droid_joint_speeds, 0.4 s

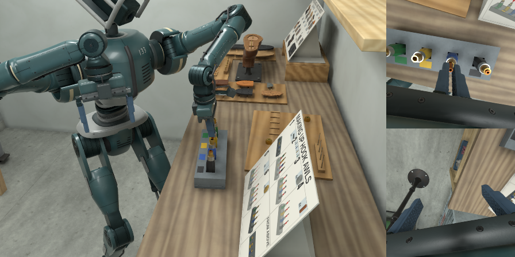R joints 115 50 -86 107 -75 103 -106, 428 -217 1115, 14 0 -99, 26 97 4, 110. L joints 122 25 -123 107 109 -75 -66, 430 130 964, 4 17 -98, 69 -72 -9, 7. Torso joints 358. Base. Camera 1252 -540 1565, -71 51 -48, 59 80 -2

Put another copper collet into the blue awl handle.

[0.00, 0.00, 0.00, 0.00, 0.00, 0.00, 0.00, 0.00, 0.02, -0.19, -0.07, -0.02, -0.05, -0.03, 0.13, 1.00, -0.001, 0.000, 0.000, 0.000]
